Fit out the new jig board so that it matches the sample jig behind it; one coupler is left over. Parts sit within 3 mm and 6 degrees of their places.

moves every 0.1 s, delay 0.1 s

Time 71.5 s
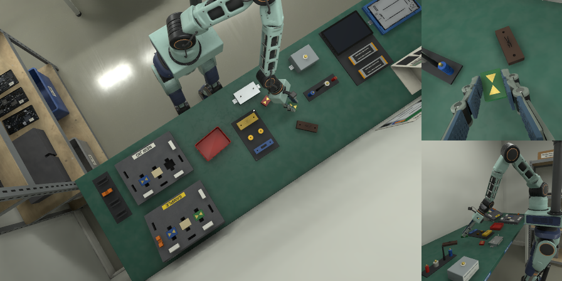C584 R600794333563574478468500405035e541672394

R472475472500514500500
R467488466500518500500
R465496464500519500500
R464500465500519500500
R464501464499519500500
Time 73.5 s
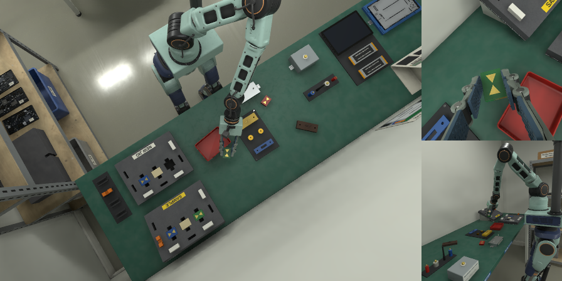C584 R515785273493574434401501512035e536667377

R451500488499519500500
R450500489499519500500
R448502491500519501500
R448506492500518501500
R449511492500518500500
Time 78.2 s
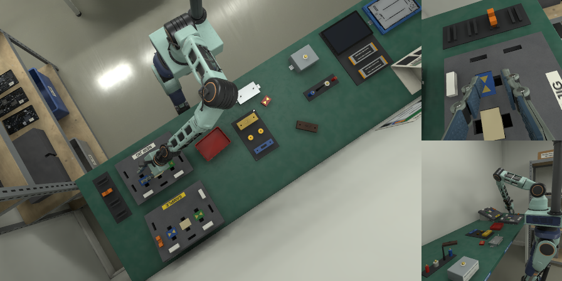C584 R413802246442572462446501584036e505691314

R457499480499500501500
R456499480499500501500
R455500480499500501500
R455500480499500502500
R458500480
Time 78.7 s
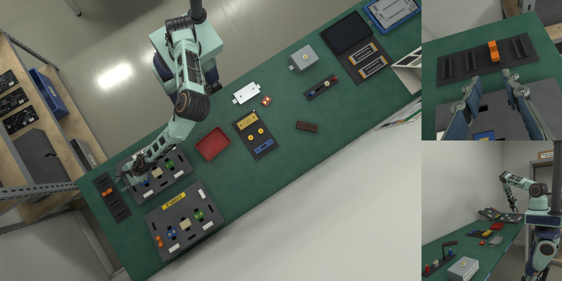C584 R388802235440570462446500584036e483695305

R463501483499499501500
R471502487498499501500
R481505491
R491505495
hold
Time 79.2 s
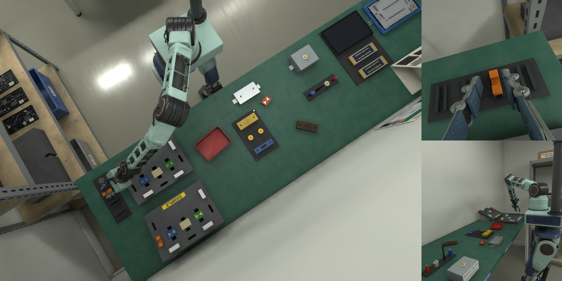C584 R372803227439568460446500584036e465701302

hold
hold
hold
R500505501
R500510501
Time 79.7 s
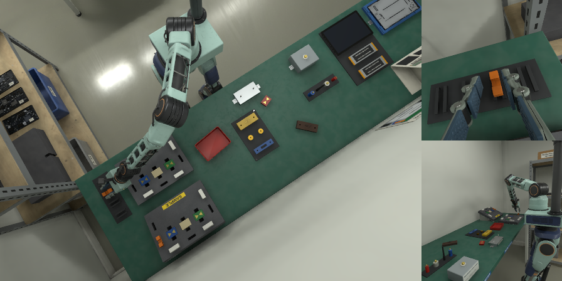C584 R372803227439568460446500584036e465701302

R500514501500500499500
R500516500
R500514501
R500510501
R500505500
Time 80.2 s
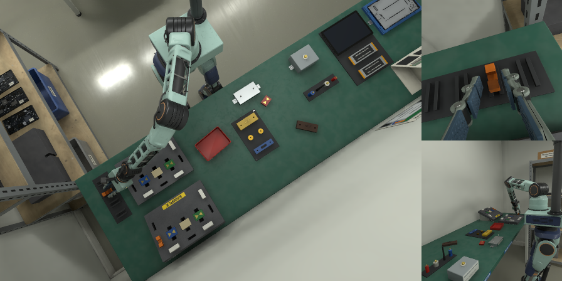C584 R372811228439569460446501584036e465706300

hold
hold
R500499500500500500472
hold
hold
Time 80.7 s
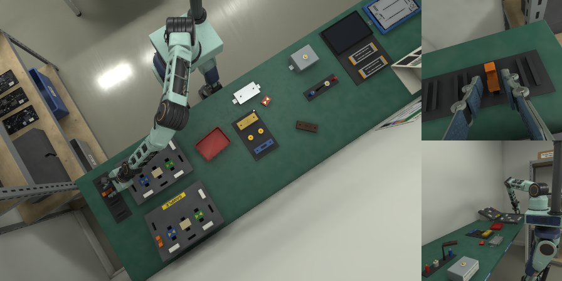C584 R372812228439569460446501584031e465708300

hold
hold
hold
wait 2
R500492500
R501483500
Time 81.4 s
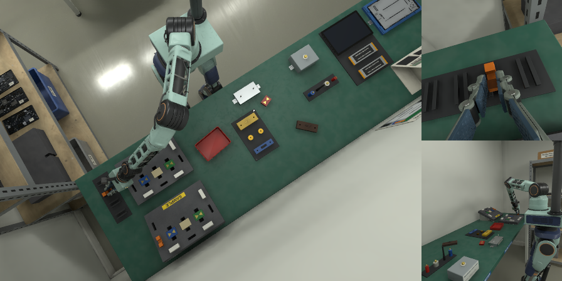C584 R372812228439569460446501584017e465708300

R503472501500497500500
R504467501500493500500
R507476501500488500500
R509489502500484500500
R510498502500482500500
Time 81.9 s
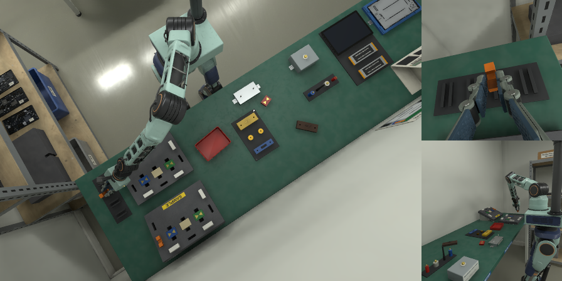C584 R374798228445568452435501576017e464693305

R510500501500482500500
R510500502500482499500e480487508
R511500502500482499500e478488508
R511499502500481500500e479491508
R511501502500481500500e480494507
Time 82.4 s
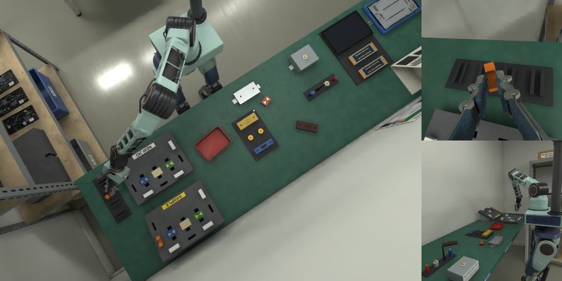C584 R379798229462568438415500552017e457688308

R510500502500482499500e481496506
R510500503500482499500e482498505
R511500503500482500500e482500504
R511500502500482500500
R511500502500482500500
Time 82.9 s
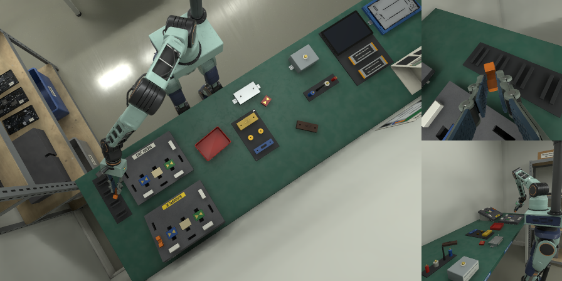C584 R385798230485568429402500520017e448686310

R511500503500481500500
R511500503500482499500
R510500502499482499500
R510500503499482500500
R511500503500482500500
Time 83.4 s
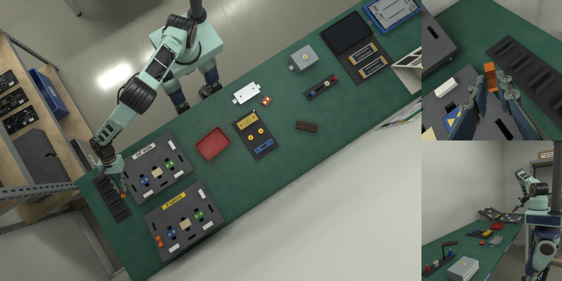C584 R391798232510568428401500486017e440689312

R511499503500482500500
R510501503500482500500
R509504503500483499500
R508507503499485499500
R506511501499490500500
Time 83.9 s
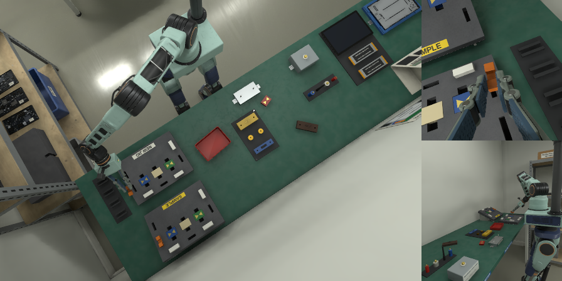C584 R397799234534569436411500454017e434696311

R503512501
R501507500500499500500
hold
R500500499
hold
